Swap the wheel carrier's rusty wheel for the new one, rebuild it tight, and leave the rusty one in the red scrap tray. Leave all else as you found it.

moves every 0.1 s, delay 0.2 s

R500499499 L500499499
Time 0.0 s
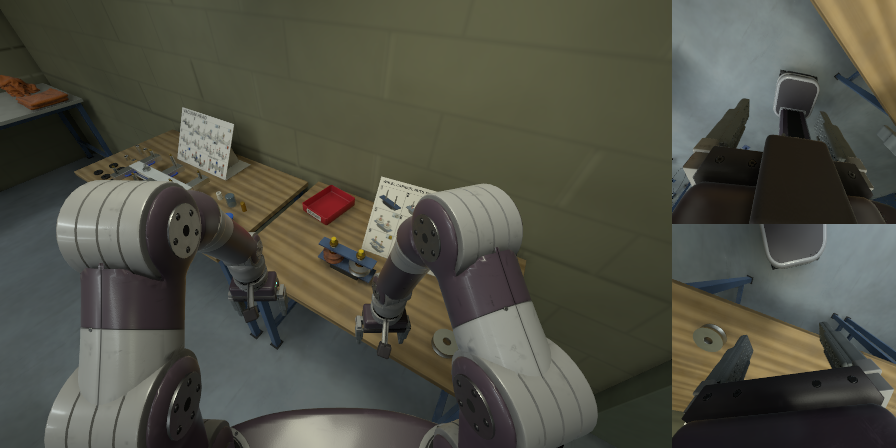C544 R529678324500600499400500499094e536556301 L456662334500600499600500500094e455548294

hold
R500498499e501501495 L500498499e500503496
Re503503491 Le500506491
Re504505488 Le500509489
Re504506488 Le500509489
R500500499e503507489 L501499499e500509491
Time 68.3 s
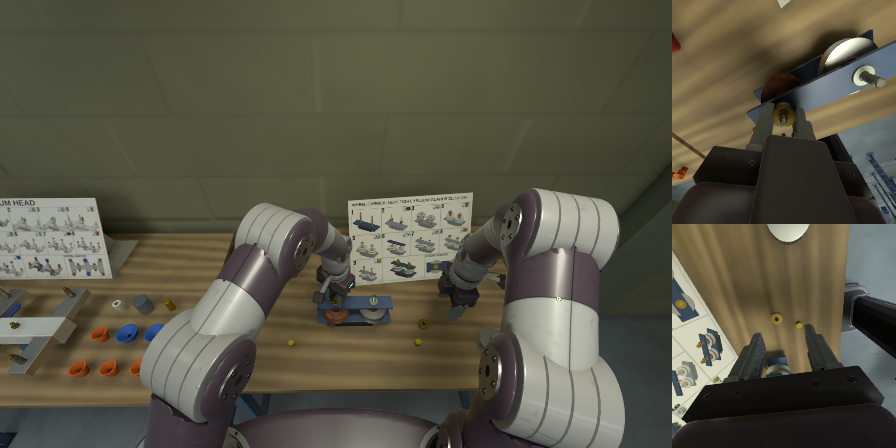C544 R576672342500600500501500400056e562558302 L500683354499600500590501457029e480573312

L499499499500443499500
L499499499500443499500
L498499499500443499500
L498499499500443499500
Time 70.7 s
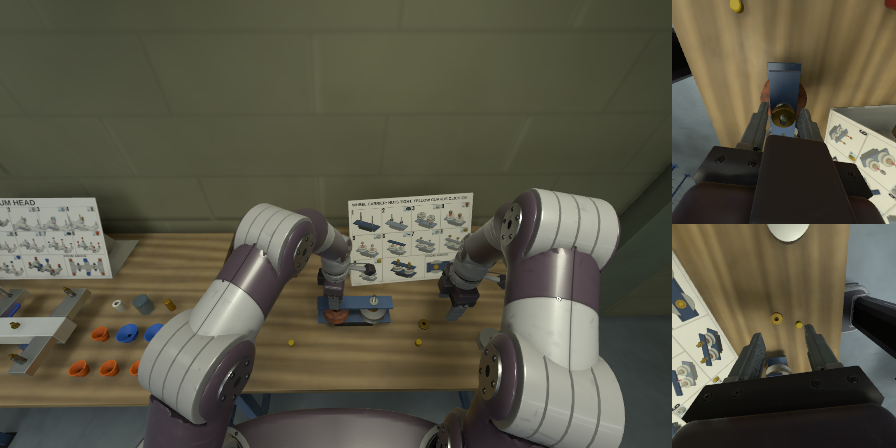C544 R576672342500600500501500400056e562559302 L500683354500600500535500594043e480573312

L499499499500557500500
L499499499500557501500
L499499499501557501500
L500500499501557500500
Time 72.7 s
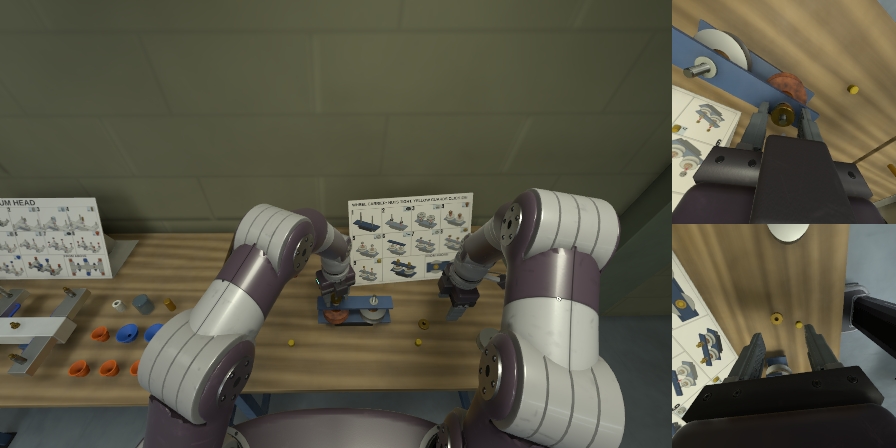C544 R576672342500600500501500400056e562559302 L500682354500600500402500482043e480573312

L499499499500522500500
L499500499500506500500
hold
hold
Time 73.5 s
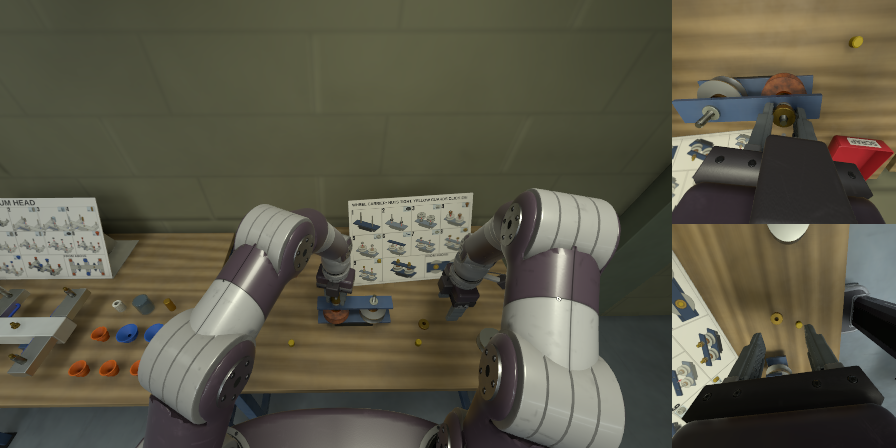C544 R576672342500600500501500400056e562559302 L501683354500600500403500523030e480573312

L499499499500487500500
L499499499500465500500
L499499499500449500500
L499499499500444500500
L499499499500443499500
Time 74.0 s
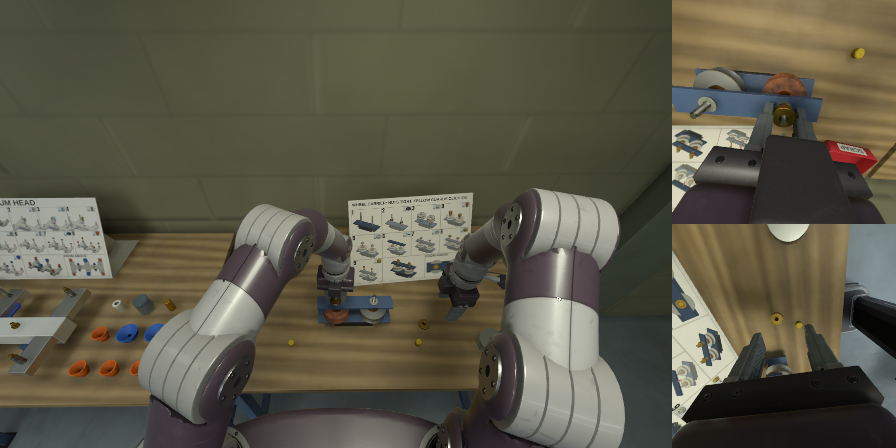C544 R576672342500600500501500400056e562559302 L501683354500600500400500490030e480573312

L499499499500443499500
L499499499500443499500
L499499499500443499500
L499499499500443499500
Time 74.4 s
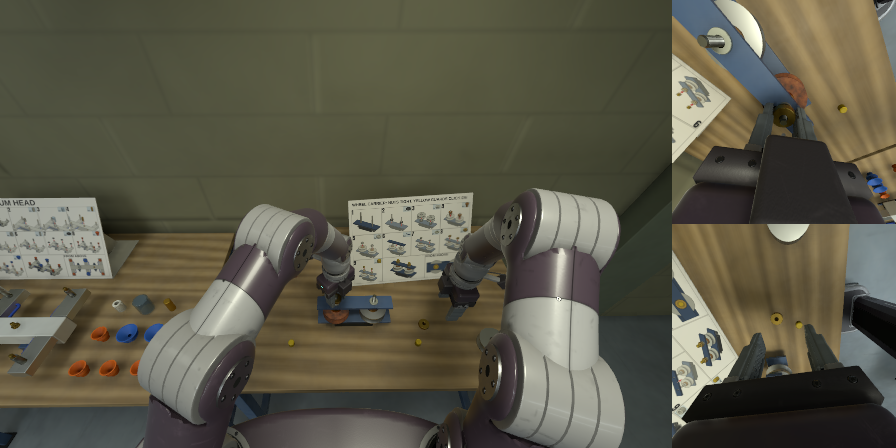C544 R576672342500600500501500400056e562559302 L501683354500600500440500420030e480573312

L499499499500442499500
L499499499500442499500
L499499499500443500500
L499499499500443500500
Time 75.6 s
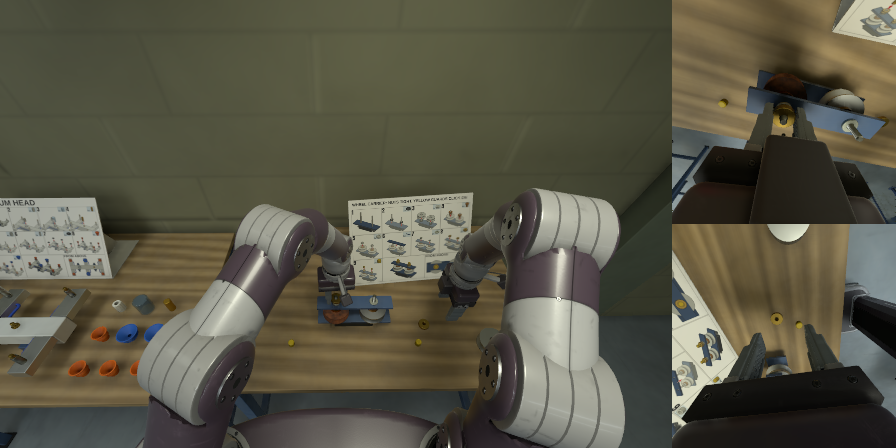C544 R576672342500600500501500400056e562558302 L501682354499600500596501528030e481573312

L499498499500443498500
L499499499500442499500
L499499499500443499500
L499499499500443500500
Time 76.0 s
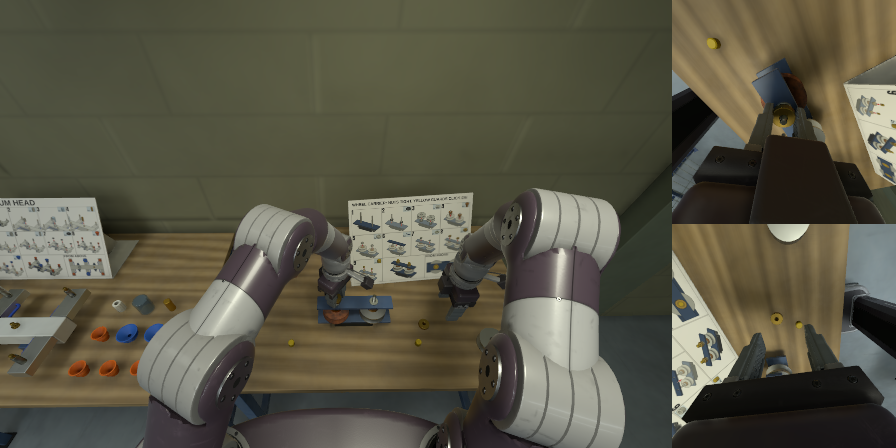C544 R576672342500600500501500400056e562558302 L501682354500600499543501590030e480573312

L499499499500443500500
L499499499500443500500
L499499499500443499500
L499499499500455500512
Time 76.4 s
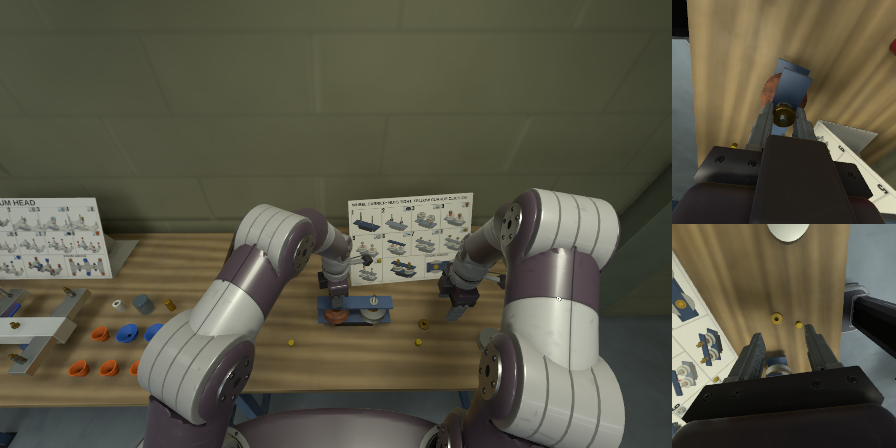C544 R576672342500600500501500400056e562559302 L501682354500600500462500593030e480573312

L499499499500477500500
hold
hold
L499499499500512500500
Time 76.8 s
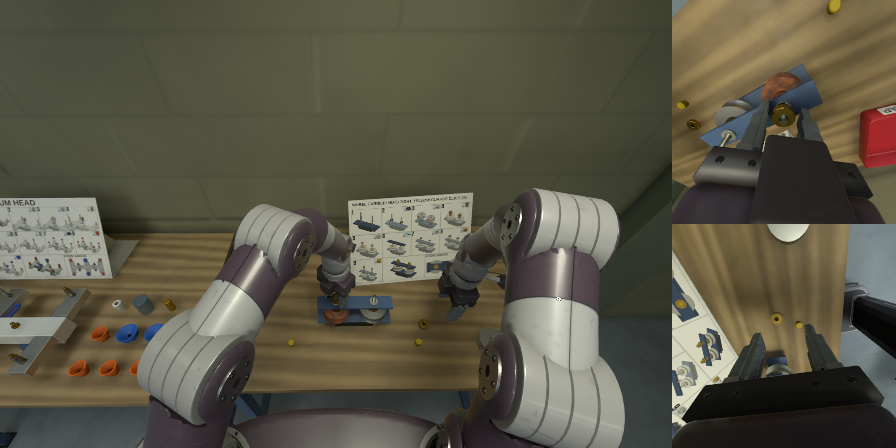C544 R576672342500600500501500400056e562559302 L501682354500600500421500562042e480573312

L499499499500533500500
L499499499501549500500
L499499499501554500500
L499499499500555500500
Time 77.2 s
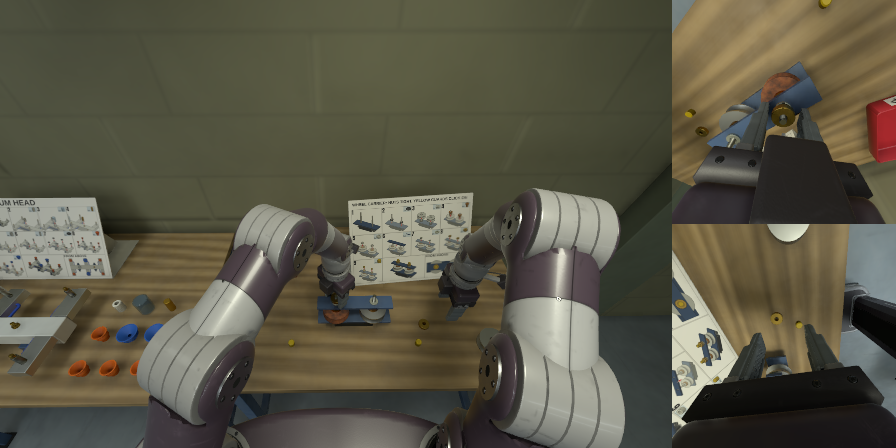C544 R576672342500600500501500400056e562559302 L501682354500600500444500583042e480573312

L499499499500555500500
L499499499500555500500
L499499499500554500500
L499499499500554500500
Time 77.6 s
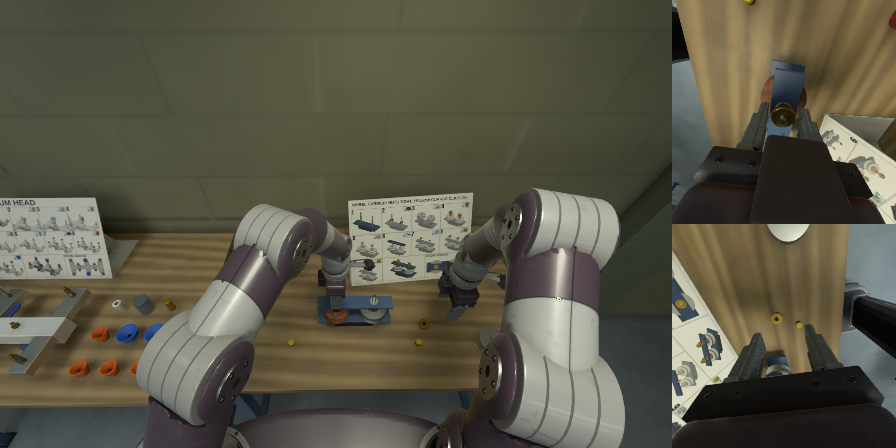C544 R576672342500600500501500400056e562559302 L501682354500600500520500598042e480573312

L499499499501554500500
L499499499501555500500
L499499499500555501500
L499499499500555501500
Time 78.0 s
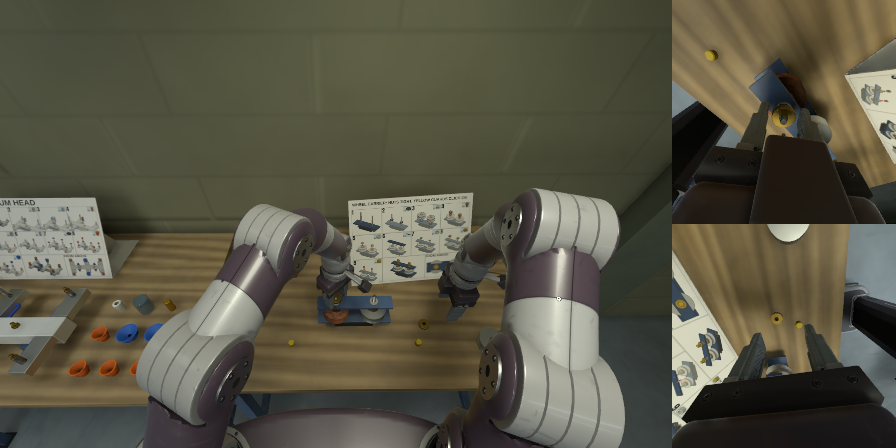C544 R576672342500600500501500400056e562559302 L501682354500600500584500554042e480573312

L499500499500554500500
L499500499500554500500
L499499499501555500500
L499499499501555500500
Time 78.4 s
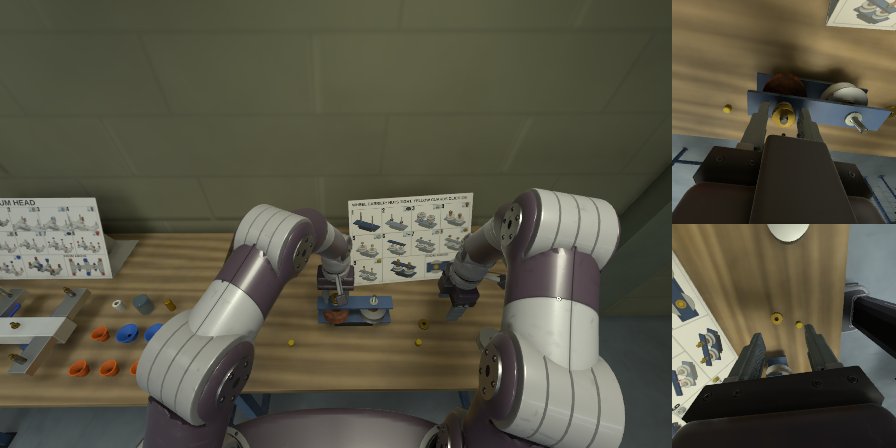C544 R576672342500600500501500400056e562559302 L500682354500600500597500477042e480573312

L499499498500554500500
L499499499500554501500
L499499499501554501500
L499499499501555500500
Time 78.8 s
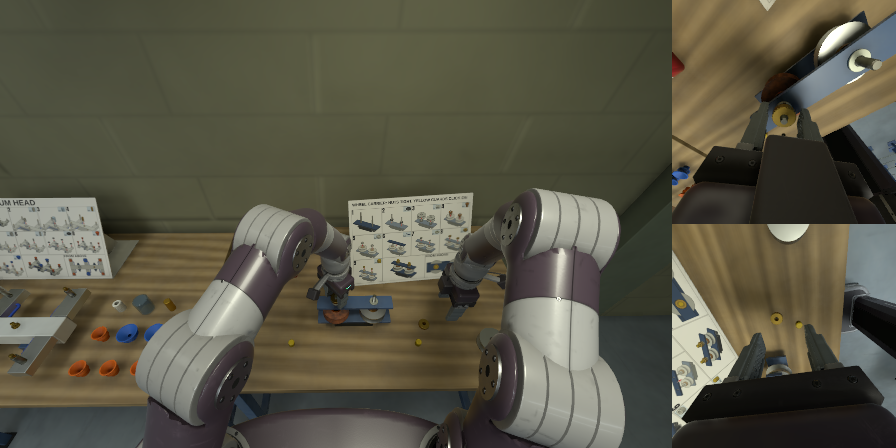C544 R576672342500600500501500400056e562558302 L500682354500600500552500415042e480573312

L499499499500555500500
L499499499500554500500
L500499499501554500500
L499499499501554500500
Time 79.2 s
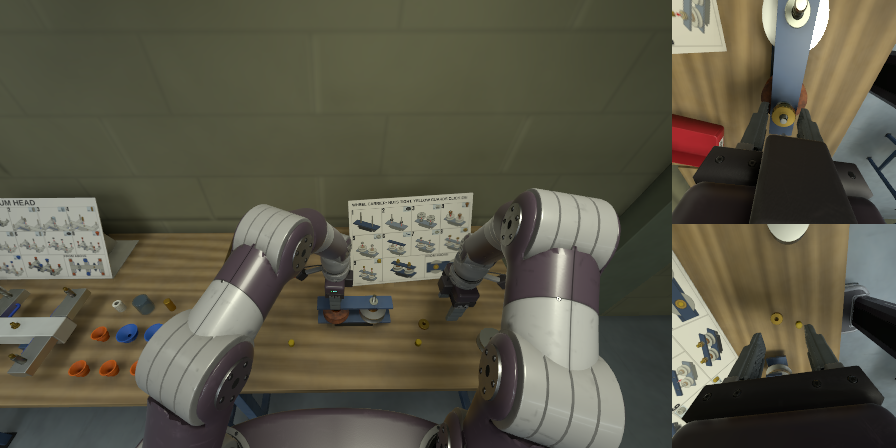C544 R576672342500600500501500400056e562559302 L500682354500600500475500403042e480573312

L499499499501555500500
L499499499500542500500
L499499499500521500500
hold
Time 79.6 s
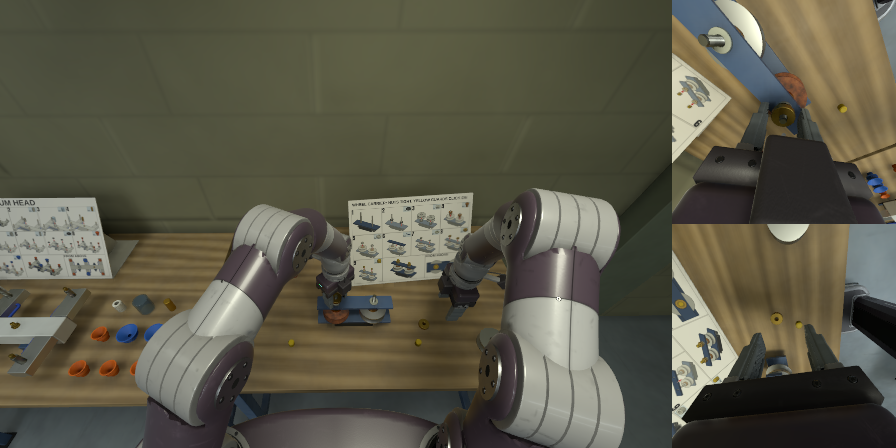C544 R576672342500600500501500400056e562558302 L500682354500600500414500449042e480573312

hold
L499499499500500500460
L499499499500500500460
L499499499500500500469
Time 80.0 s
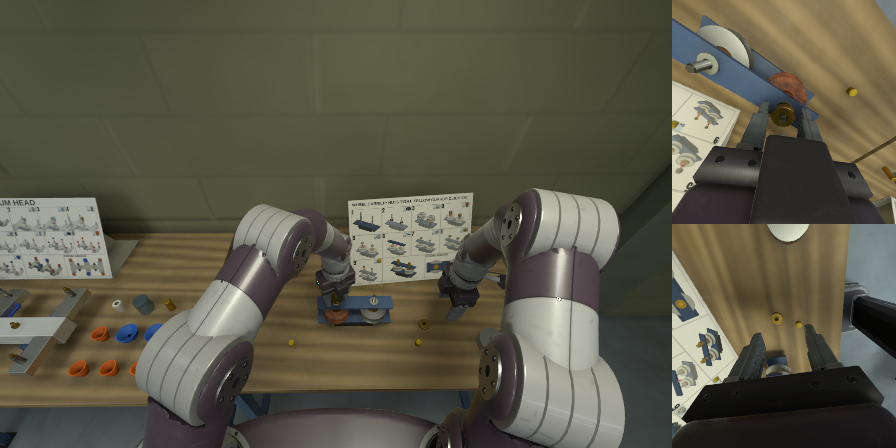C544 R576672342500600500501500400056e562559302 L500682354500600500409500458042e480573312

hold
L499499498500496500500
L499499498500477500500
L499499498500457500500
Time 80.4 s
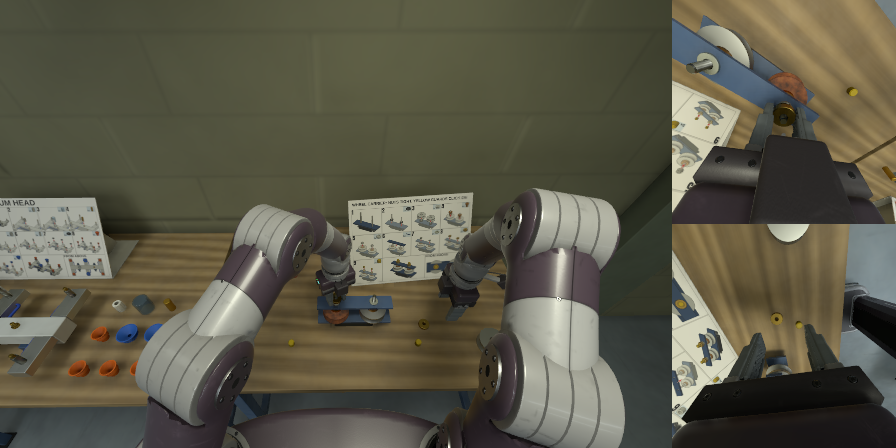C544 R576672342500600500501500400056e562558302 L500682354500600500409500458030e480573312

L499499499500446500500
L499499499500444500500
L499499499500444499500
L499498499500444499500
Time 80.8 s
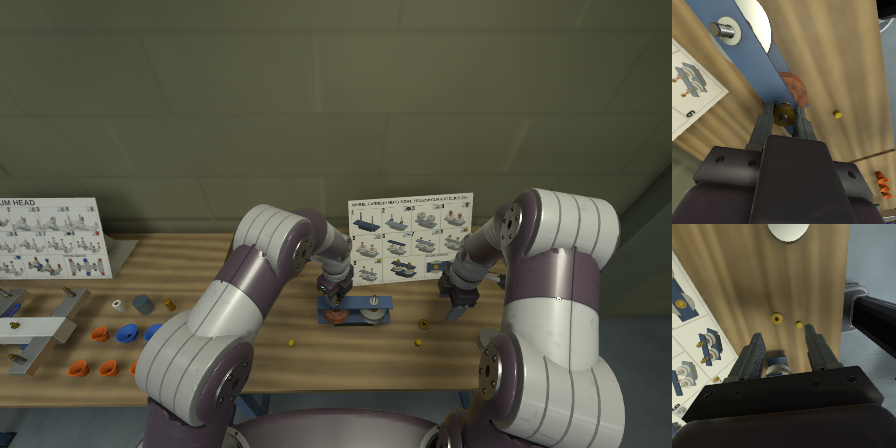C544 R576672342500600500501500400056e562558302 L500682354500600500450500413030e480573312

L499498499500444499500
L499498499499445500500
L499498499499444499500
L499498499500444499500
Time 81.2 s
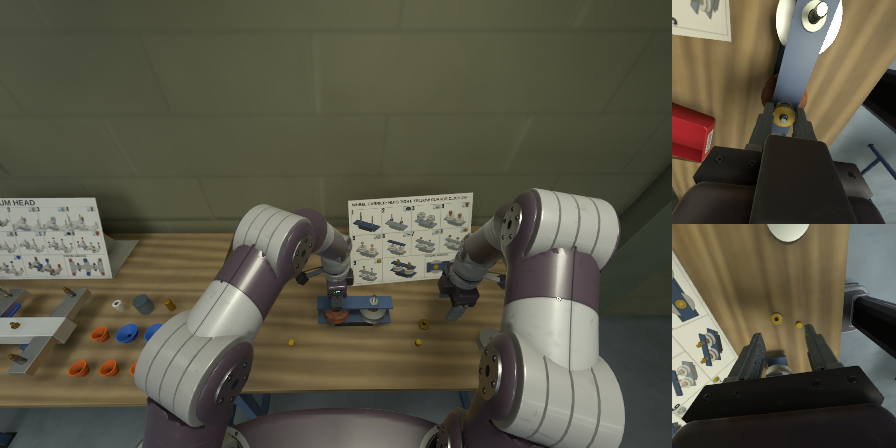C544 R576672342500600500501500400056e562558302 L500682354500600500529500404030e480573312

L499498499500444499500
L499498500500444499500
L499498500500444499500
L499497500500445499500
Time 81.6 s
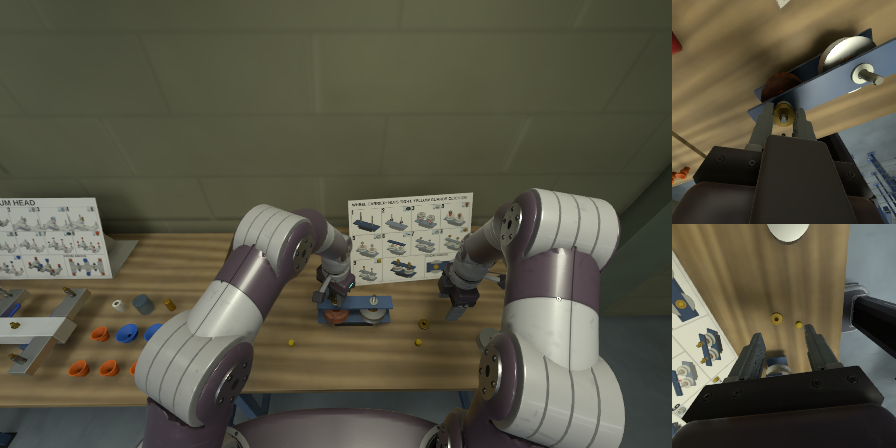C544 R576672342500600500501500400056e562558302 L500682354499600500590501456030e480573312

L499497500500444499500
L499497500500444499500
L499497500500444499500
L499497500501444499500
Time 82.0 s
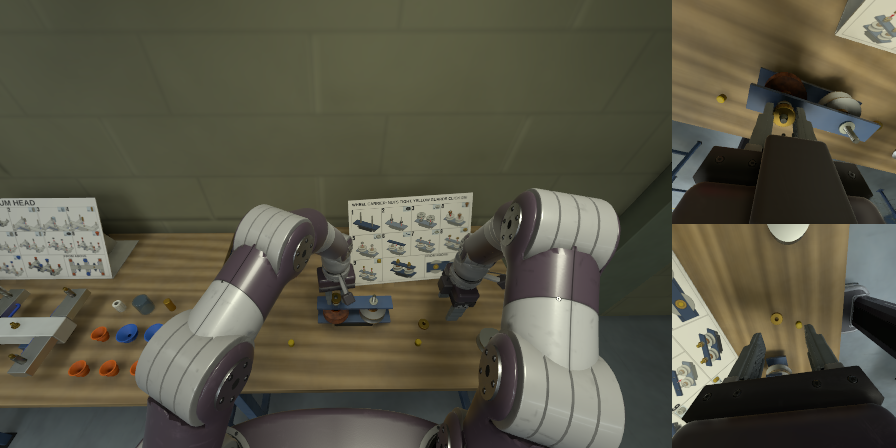C544 R576672342500600500501500400056e562558302 L500682354499600500594501535030e480573312

L498497500501444499500
L499498499500444500500
L499499499500445500500
L499499499500449500500
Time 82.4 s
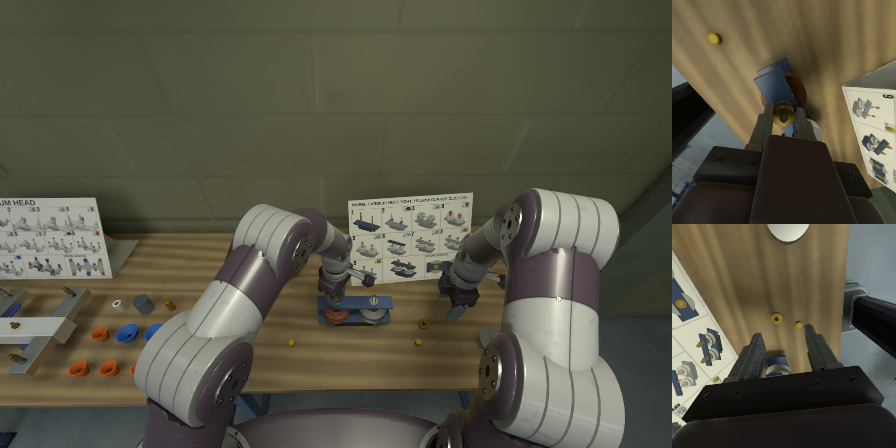C544 R576672342500600500501500400056e562559303 L501681354500600500539500592030e480572312

L499499499500467499500
L499499499500487499500
hold
hold
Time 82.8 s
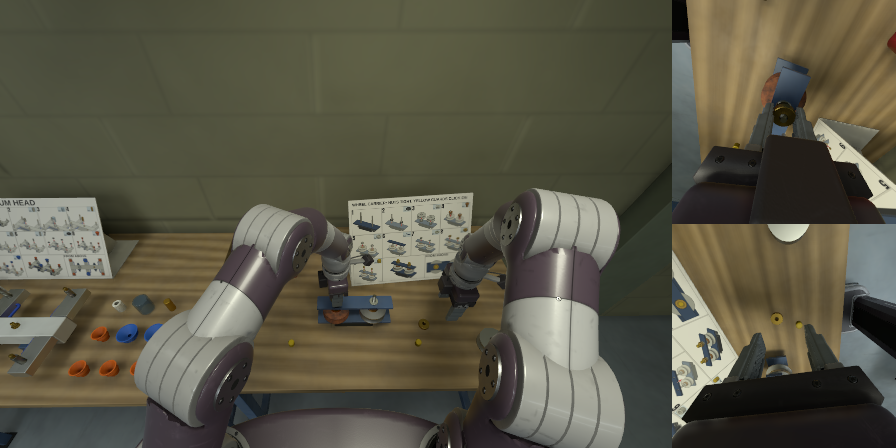C544 R576672342500600500501500400056e562559302 L501681354500600500480500598030e480572311

R491499501 L499486499
R480498503 L498474498500501500500
R466498505 L493475497500506500500
R456498507 L487485497500512500500
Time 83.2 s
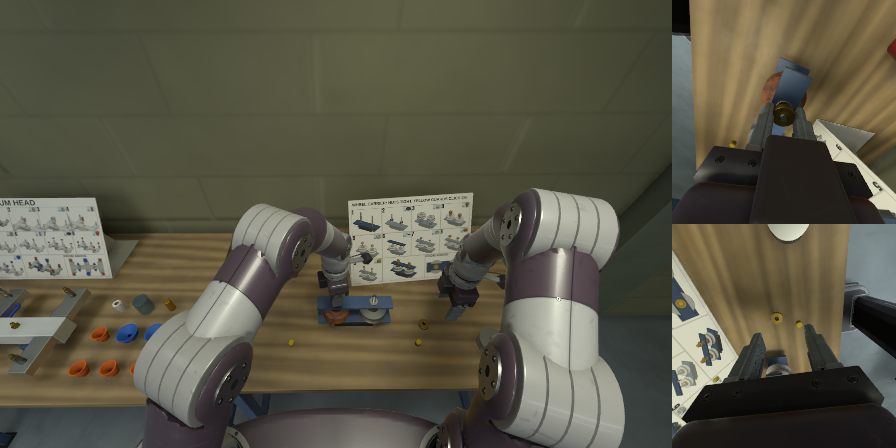C544 R573672343500600500501500400056e560558303 L501678354500600500480500598030e479569309

R450499509 L476497496500516500500
R449499509 L467506495500517500500
R448499509 L460515493500517501500
R447499509 L456521492501516501500
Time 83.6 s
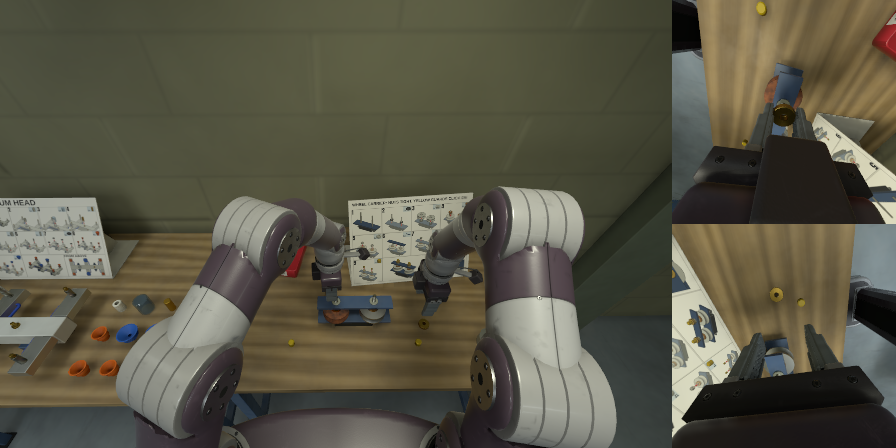C544 R556672347501600500501500400056e550559305 L494674353501600500498500600030e474566308

R447500509 L456527491501515501500
R448500509 L458530492500515501500
R450501509 L462534493500514501500
R454502508 L466537494501514501500
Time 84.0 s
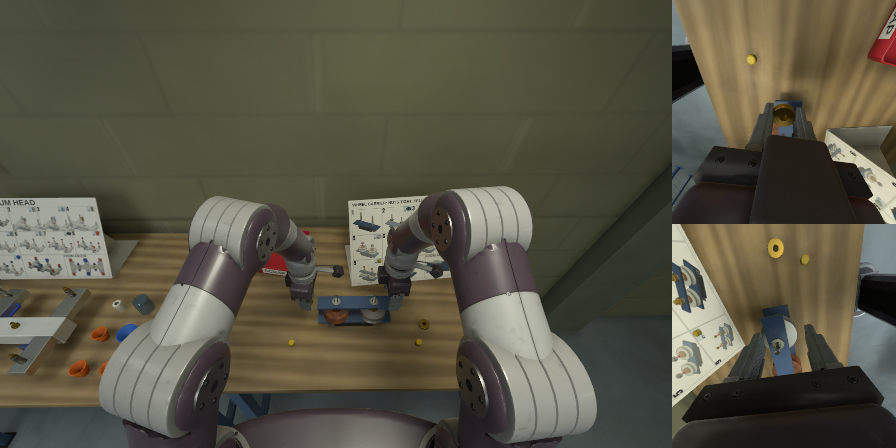C544 R534672351501600500501500400056e539561307 L477683350501600500521500598030e466569312

R464503506 L471541494501514501500
R477503504 L478541496501514501500
R489501502 L487535497500511501500
L495526498500508501500
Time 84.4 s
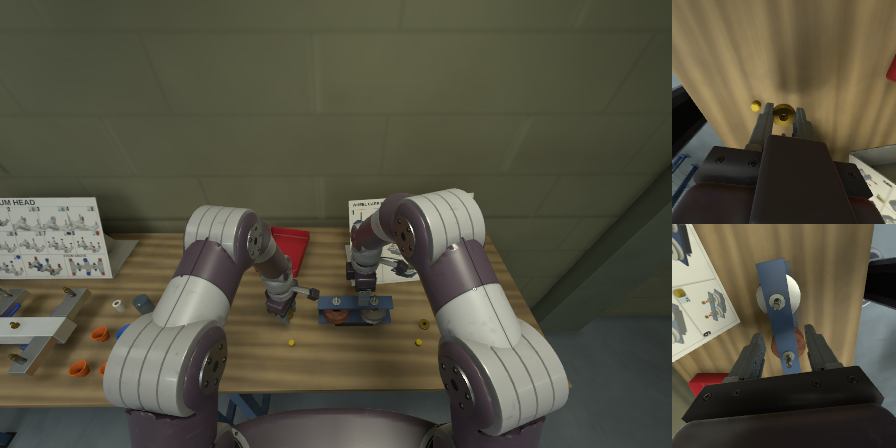C544 R518673354501600500501500400056e531564309 L463700347500600500541500591030e460581319

R500499499500500501500 L499517499501504500500
L500510499
L500504499
hold
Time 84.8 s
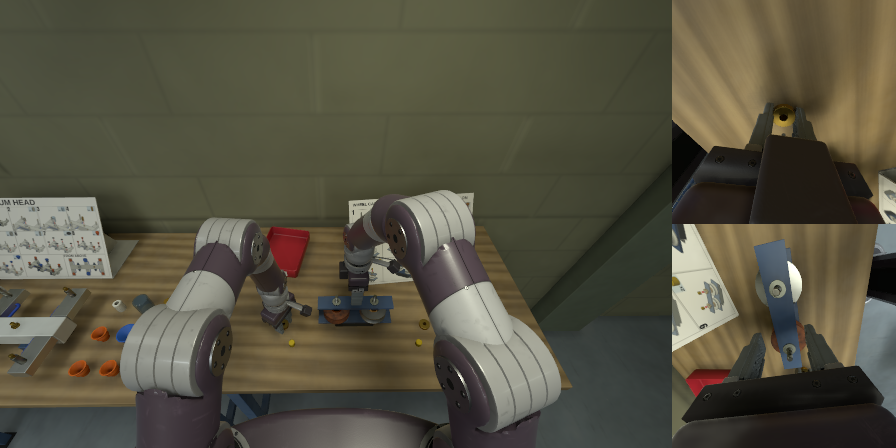C544 R516673354500600500501500400056e530565309 L461710347500600500550500587030e459588322

hold
hold
hold
R501499499
hold
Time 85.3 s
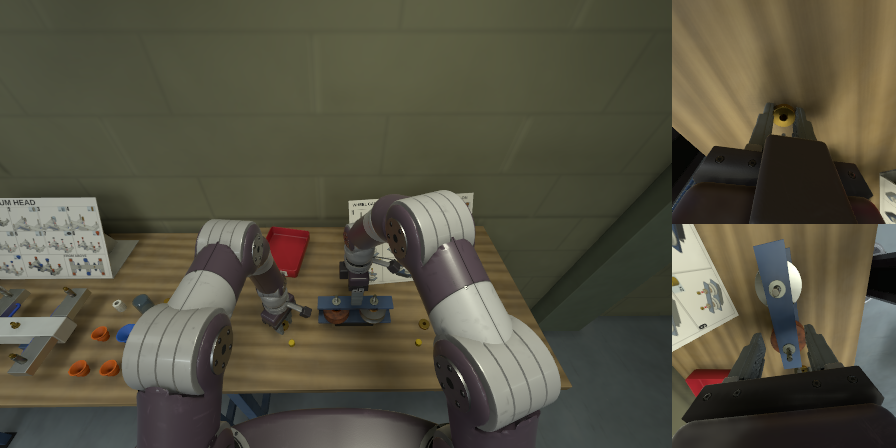C544 R516673355500600500501500400056e530565310 L461711347500600500550500587030e459588322

hold
hold
R501511500
R501523500 L501500499500500500513
R501530499
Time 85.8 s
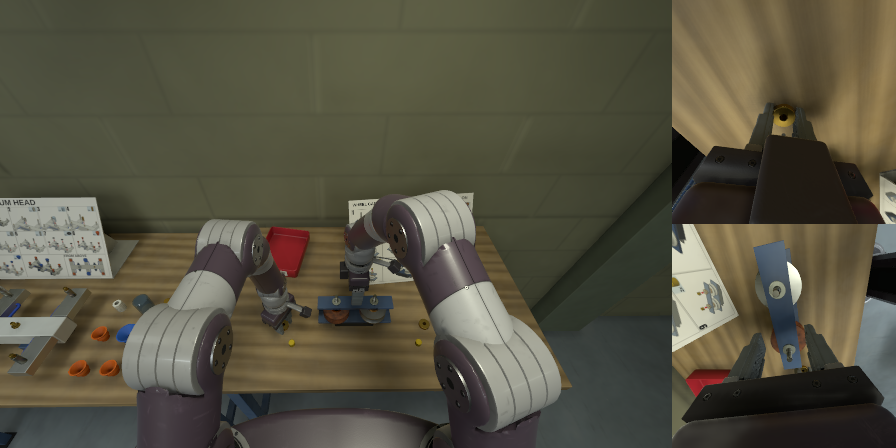C544 R516673355500600500501500400056e530566311 L461711347500600500550500587030e459588322

R500528499
R500517499
R500507498501500500460 L500497498
R501501498500500500460 L500490498
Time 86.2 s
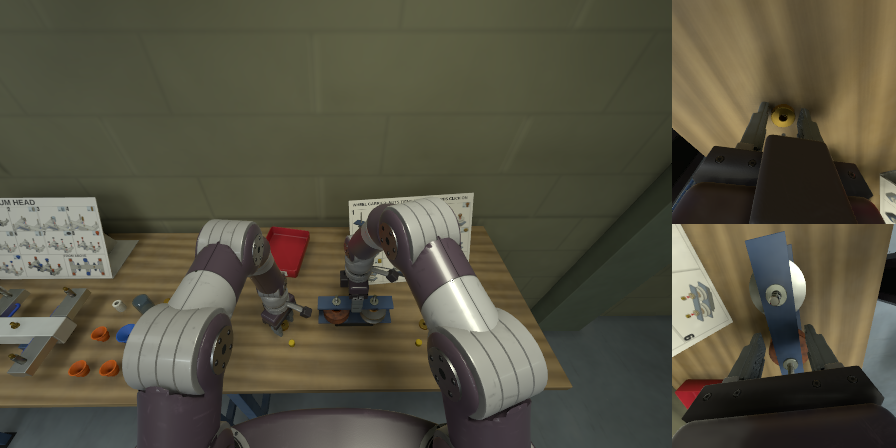C544 R516685355500600500501500400056e529573315 L461711347500600500550500587043e459588322

R501500499500500500460 L500480499500501500500
L499468499500507500500
L497459496500513500500
L495454493500517501500
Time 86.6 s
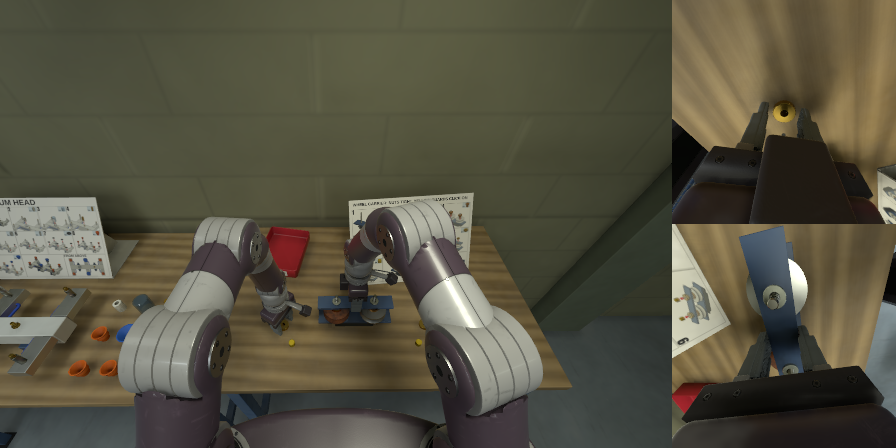C544 R516686355500600500501500400040e529573315 L461705347500600500551500586043e459581319

L492451491500518501500
L491453490499519500500
L491457489499519500500
L492465490499518501500
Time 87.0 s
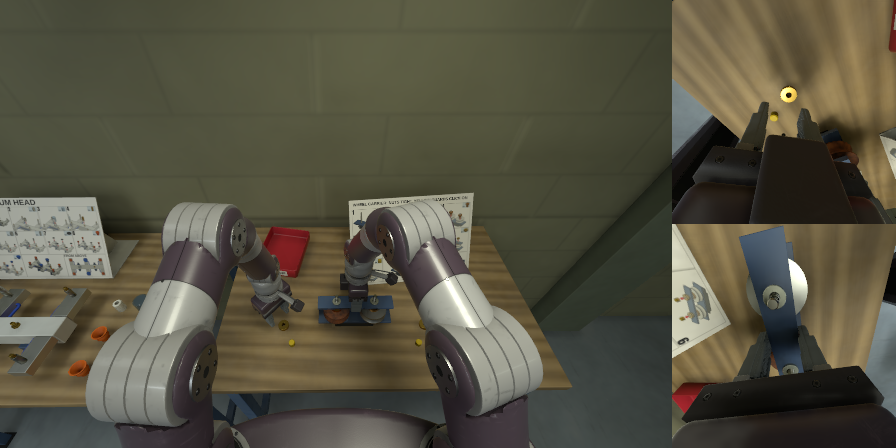C544 R516686355500600500501500400040e529573315 L458686344500600501570499571043e456565309

L493474492499516501500
L496485495499513500500
L499493498499509500500
hold
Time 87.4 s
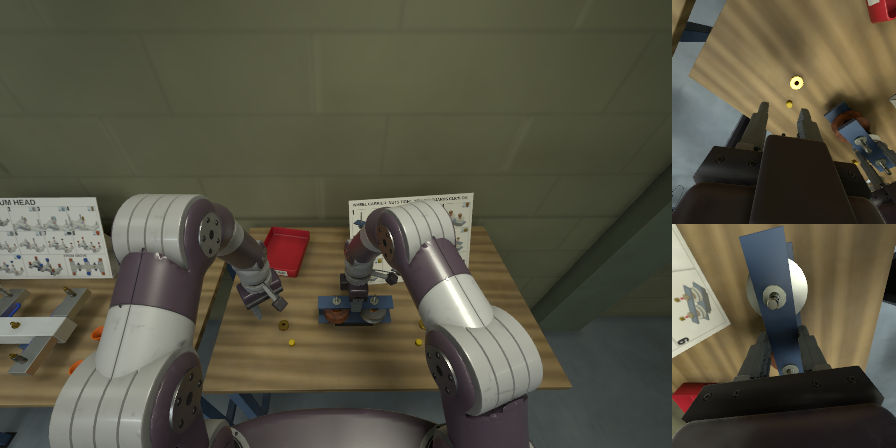C544 R516686355500600500501500400040e529573316 L455673341500600501586499552043e454558301

hold
hold
hold
hold
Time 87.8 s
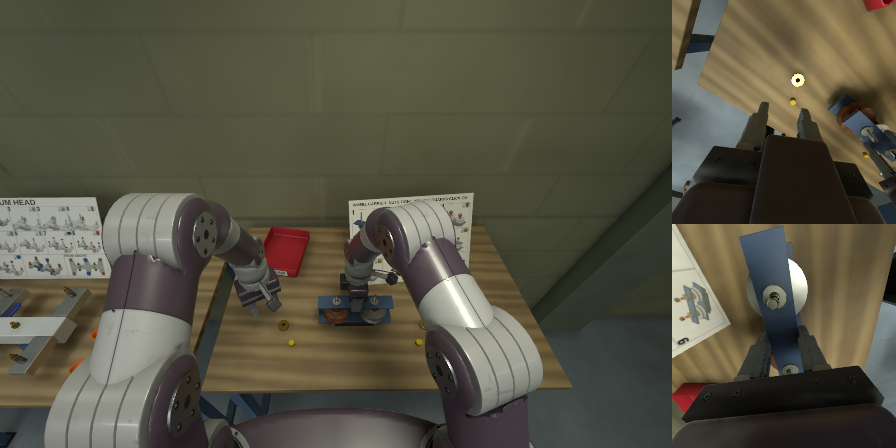C544 R516686355500600500501500400040e529573315 L455672341500600500588500547043e454558301

L502499498
hold
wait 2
R500494499
R500487499
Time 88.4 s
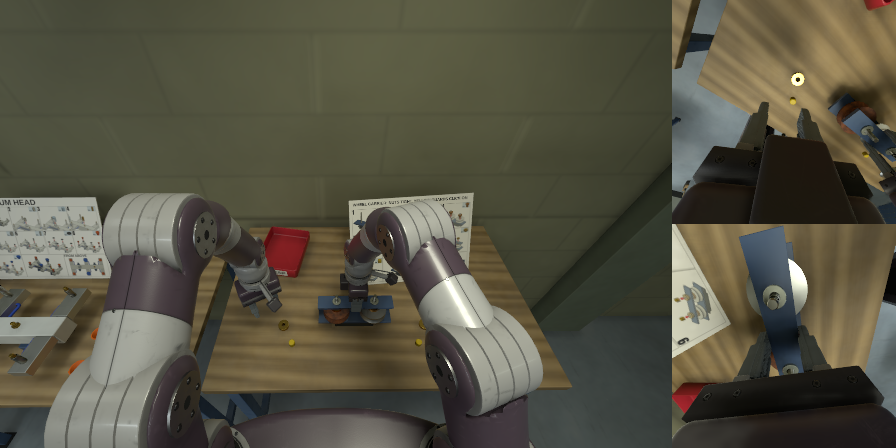C544 R516686355500600500501500400040e529573315 L455672341500600500588500547043e455557301

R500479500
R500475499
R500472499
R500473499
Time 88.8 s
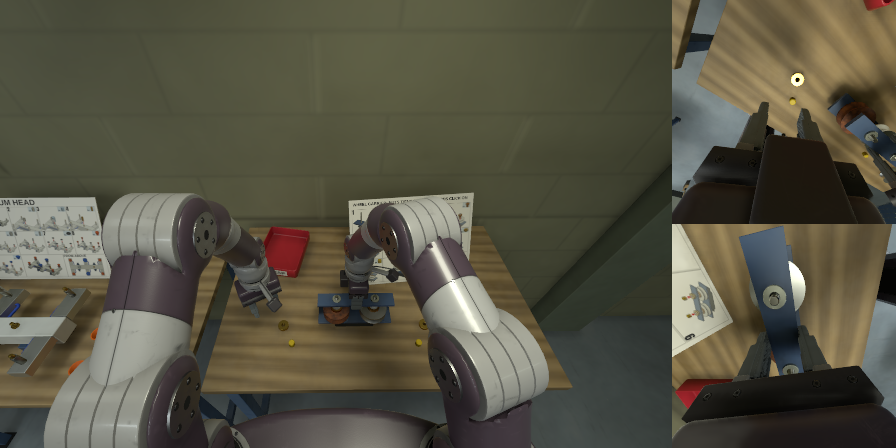C544 R516680354500600500501500400040e530569312 L455672341500600500588500547043e455557300

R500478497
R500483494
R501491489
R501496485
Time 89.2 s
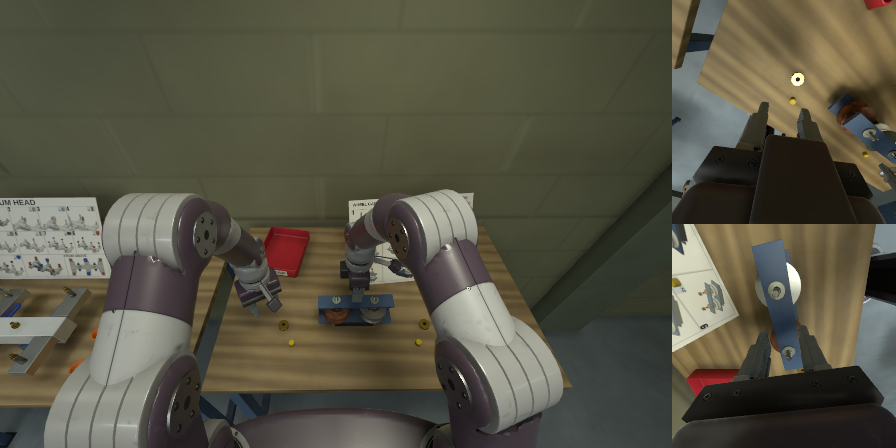C544 R516671354500600500501500400016e531563308 L455672341500600500588500547043e455557301

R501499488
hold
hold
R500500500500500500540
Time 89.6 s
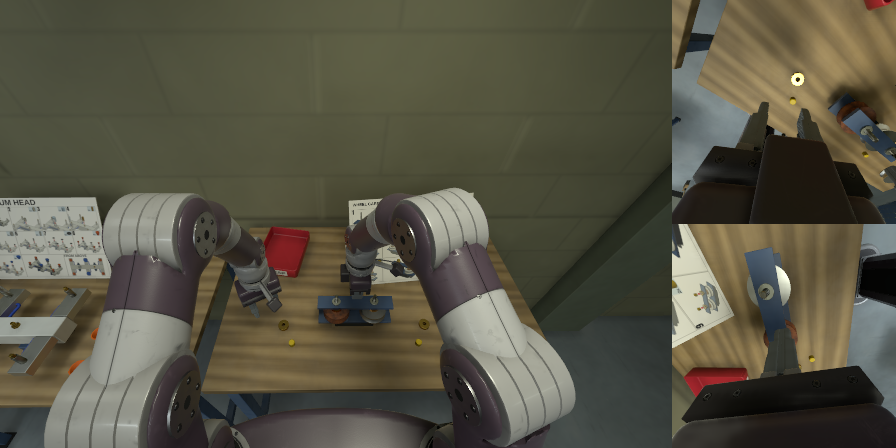C544 R516670350500600500501500400000e531561306 L455672341500600500588500547043e455557301

R500503504500500500540
R500506508500500500540
R500507511500500501540
R500507510500500501540
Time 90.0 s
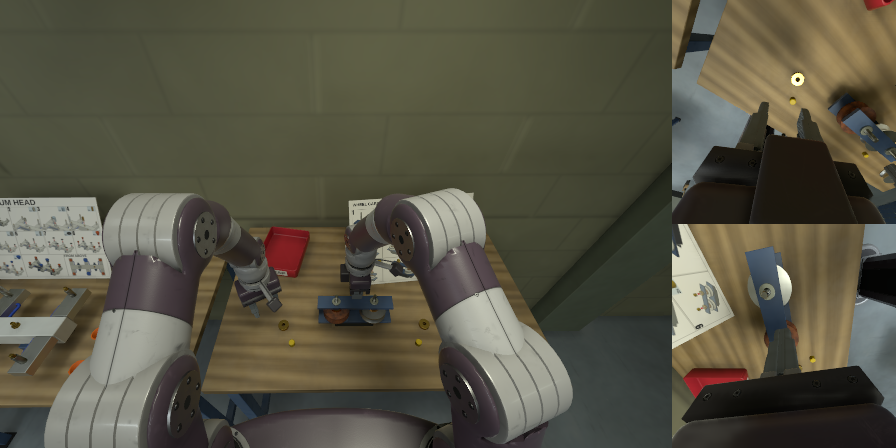C544 R516671352500600500501500400000e531562307 L455672341500600500588500547043e455557301

R500504506501500500540
R500501501501500500519
hold
hold
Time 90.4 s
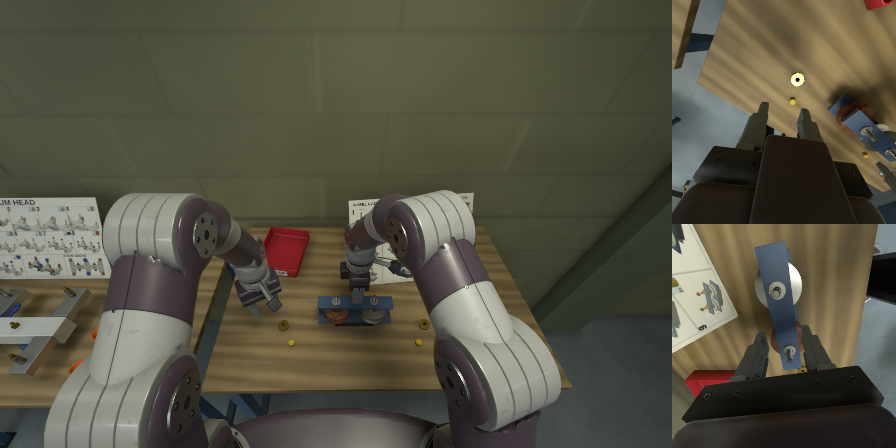C544 R516674355500600500501500400056e531565310 L455672341500600500588500547043e455557301

hold
hold
R501511499
R501522499500501500500
R501529499
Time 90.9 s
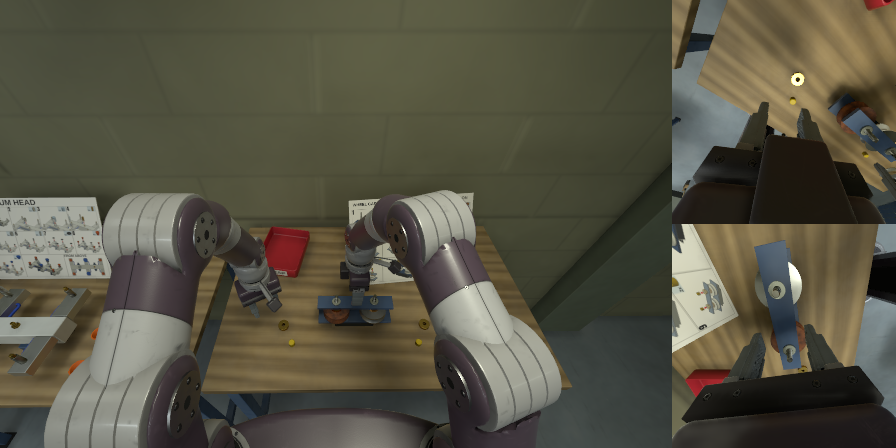C544 R516674355500600500501500400056e531566310 L455672341500600500588500547043e455557301

R500527500
R500518499
R500508498
hold
